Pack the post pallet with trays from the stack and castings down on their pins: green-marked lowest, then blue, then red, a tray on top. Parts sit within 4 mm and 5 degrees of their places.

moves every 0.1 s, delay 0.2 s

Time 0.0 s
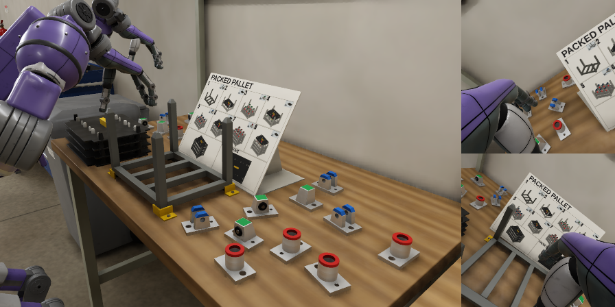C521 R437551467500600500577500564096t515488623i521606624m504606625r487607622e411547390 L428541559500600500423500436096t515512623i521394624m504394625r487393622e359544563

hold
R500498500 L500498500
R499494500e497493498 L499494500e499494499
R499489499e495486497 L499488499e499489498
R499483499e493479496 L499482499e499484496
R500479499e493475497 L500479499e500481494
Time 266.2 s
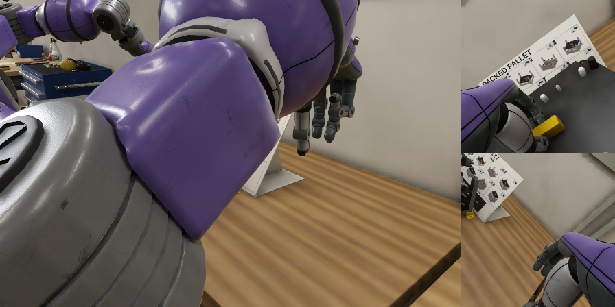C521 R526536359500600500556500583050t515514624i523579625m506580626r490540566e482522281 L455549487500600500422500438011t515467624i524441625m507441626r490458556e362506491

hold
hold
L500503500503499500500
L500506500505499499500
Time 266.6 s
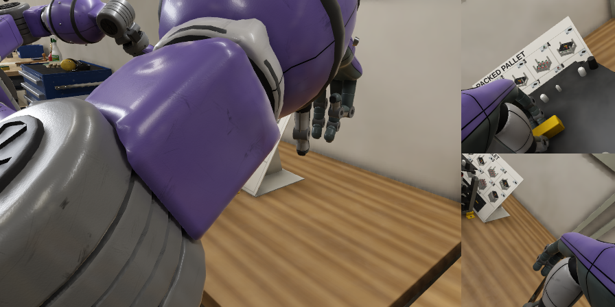C521 R526536359500600500556500583050t515514624i523579625m506580626r490540566e482522281 L457550484500600499422500437011t515467624i524441625m507441626r490458556e365506492

L500510499504499499500
L499511499
L499513499
L500511501
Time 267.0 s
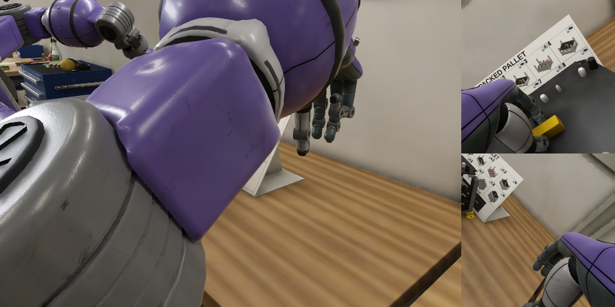C521 R526536359500600500556500583050t515514624i523579625m506580626r490540566e482522281 L457553484501600504423503437011t515467624i524441625m507441626r490458556e365507492

L500507500
hold
hold
L500503500
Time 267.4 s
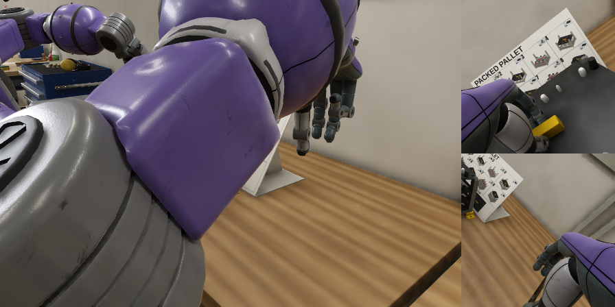C521 R526536359500600500556500583050t515514624i523579625m506580626r490540566e482522281 L457558484501600504423503436011t515467624i524441625m507441626r490458556e366509492

L500508500500501501500
L500507499
L500502499500500500500
hold
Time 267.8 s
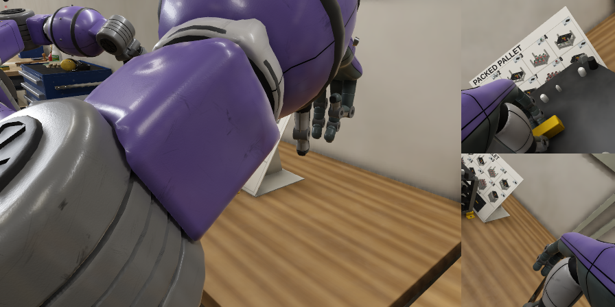C521 R526536359500600500556500583050t515514624i523579625m506580626r490540566e482522281 L457560484500600504423503437011t515467624i524441625m507441626r490458556e366509492

hold
L500499500t502485495i499506497m499508496r500499500
Lt501495499i500502499m500503499r500499500
L500498500t500501500i500499500m500499500r500501500
L500496500t500501500i500499500m500499500r500501500
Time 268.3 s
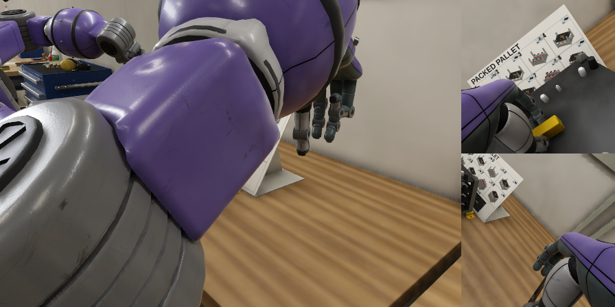C521 R526536359500600500556500583050t515514624i523579625m506580626r490540566e482522281 L457560484500600504423503437011t515467624i524441625m507441626r490457556e366510493

L499486500t500502500i500498500m500498500
L496476502t500502500i500498500m500498500
L485467506t500505499i500494500m500493499r500500502e483491496
L474464512t500506500i500492500m500491499r500501505e472492494
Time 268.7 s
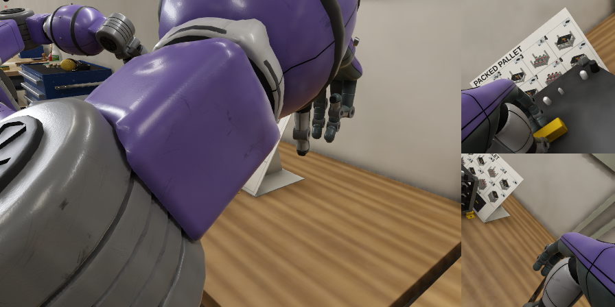C521 R526536359500600500556500583050t515514624i523579625m506580626r490540566e482522281 L457556484501600504423503437015t515470624i524439625m507439626r490458556e366509492

L463465517m499493499r500502506
L457471519r500502506
L456475519r500501505
L458477518
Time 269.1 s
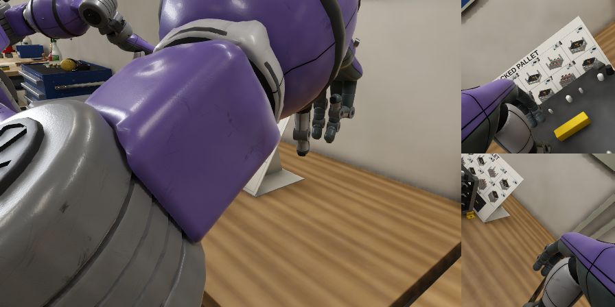C521 R526536359500600500556500583050t515514624i523579625m506580626r490540566e482522281 L445543490501600504423503437029t515475624i524431625m507431625r490460561e355507490

L466482514
L475487511
L487493506r500500501
hold
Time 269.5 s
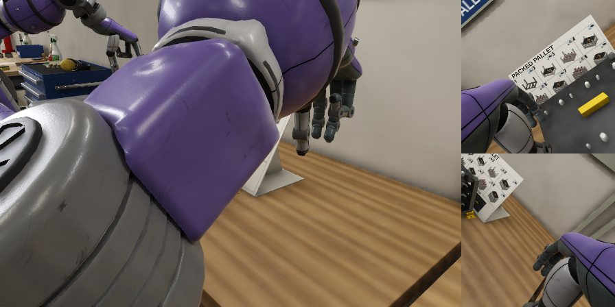C521 R526536359500600500556500583050t515514624i523579625m506580626r490540566e482522281 L429534496501600504422504437030t515476624i524431625m506430625r490460565e340512486

L500500501
hold
hold
hold
